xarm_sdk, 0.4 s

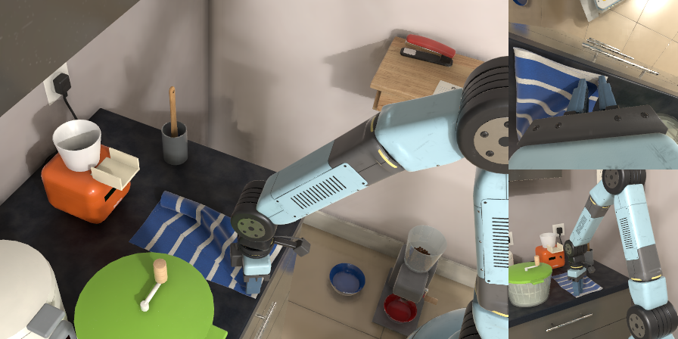R 511 -303 20, 0 0 -100, 25 97 0, 22. Camera 790 291 1024, -28 -64 -72, -93 35 6
arm.set_servo_cartesian([511.3, -302.8, 20.4, -179.9, -0.2, 165.4])
arm.set_gripper_position(198)

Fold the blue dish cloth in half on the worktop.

arm.set_servo_cartesian([537.0, -349.9, 66.3, -179.8, -0.1, 158.6])
arm.set_gripper_position(264)
